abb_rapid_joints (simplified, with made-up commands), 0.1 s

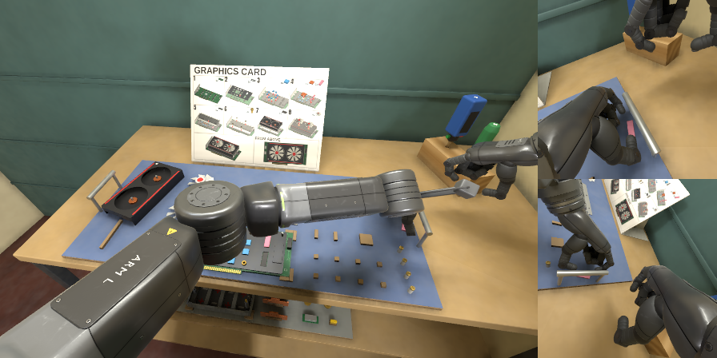R joints 114 57 -113 71 128 -57 -48, 593 -360 121, 0 0 -100, 64 76 0, 29, tips 16 16 107, 16 77 108, 6 43 74, -10 40 66, -22 39 60. L joints 85 -13 -88 61 45 -56 86, 558 -256 37, -4 -40 -92, -100 10 0, 25, tips 16 -19 107, 17 -75 108, 7 -43 74, -10 -40 66, -22 -39 60. Torso joints 204. Base. Camera 148 9 515, 73 12 -68, 14 -99 -2
T_ROB_R: MoveAbsJ [113.8,57.1,-112.7,71.0,127.6,-56.9,-47.5], v10, fine, tool0;
T_ROB_R: g_MoveTo 28.7;
T_ROB_R: Set_thumb [15.8,16.4,106.9];
T_ROB_R: Set_index [16.0,77.0,107.8];
T_ROB_R: Set_middle [6.4,43.2,73.8];
T_ROB_R: Set_ring [-10.2,40.2,66.1];
T_ROB_R: Set_little [-21.8,38.7,60.1];
T_ROB_L: MoveAbsJ [84.6,-12.7,-88.1,60.6,45.2,-56.5,86.1], v10, fine, tool0;
T_ROB_L: g_MoveTo 24.7;
T_ROB_L: Set_thumb [16.5,-19.1,106.6];
T_ROB_L: Set_index [16.5,-74.5,107.8];
T_ROB_L: Set_middle [6.6,-43.1,73.9];
T_ROB_L: Set_ring [-10.2,-40.4,65.9];
T_ROB_L: Set_little [-21.6,-38.8,59.8];
Set_torso [204.2];
Set_base [0.0,0.0,0.0];

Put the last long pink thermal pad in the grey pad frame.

T_ROB_R: MoveAbsJ [113.9,57.2,-112.7,71.0,127.6,-56.9,-47.5], v10, fine, tool0;
T_ROB_R: g_MoveTo 29.1;
T_ROB_R: Set_thumb [15.4,17.1,106.8];
T_ROB_R: Set_index [15.7,77.2,107.8];
T_ROB_R: Set_middle [6.4,43.2,74.0];
T_ROB_R: Set_ring [-10.3,40.3,65.7];
T_ROB_R: Set_little [-21.4,39.1,59.8];
T_ROB_L: MoveAbsJ [83.1,-12.8,-88.6,59.8,43.7,-55.0,86.5], v150, fine, tool0;
T_ROB_L: Set_thumb [16.3,-19.2,106.6];
T_ROB_L: Set_middle [6.6,-43.1,74.0];
T_ROB_L: Set_ring [-10.2,-40.4,65.1];
T_ROB_L: Set_little [-20.5,-38.7,59.2];
